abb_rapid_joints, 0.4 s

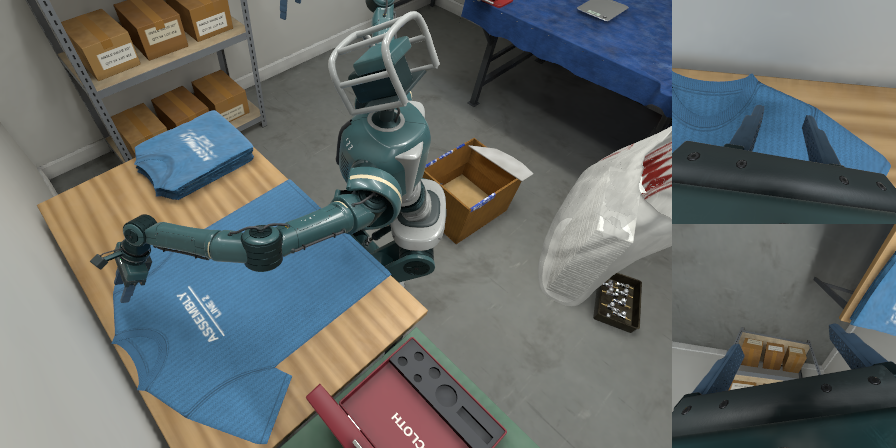R joints -9 134 22 67 -53 103 -172, 408 -484 1165, 17 -4 -98, 20 98 0, 110. L joints 113 49 -124 61 -96 63 -124, 637 511 902, 41 36 -84, 67 -75 0, 51. Torso joints 252. Base. Camera 6 935 1871, 10 -60 -80, -99 -17 0
T_ROB_R: MoveAbsJ [-8.7,134.2,21.7,66.6,-52.5,102.8,-172.0], vmax, fine, tool0;
T_ROB_R: g_MoveTo 110.0;
T_ROB_L: MoveAbsJ [113.2,49.0,-123.9,61.3,-96.1,63.2,-123.7], vmax, fine, tool0;
T_ROB_L: g_MoveTo 50.5;
Set_torso [251.7];
Set_base [0.0,0.0,0.0];

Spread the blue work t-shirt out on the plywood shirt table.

T_ROB_L: MoveAbsJ [112.3,49.1,-123.9,60.3,-96.6,62.1,-123.2], vmax, fine, tool0;
Set_base [-0.1,-0.1,0.0];
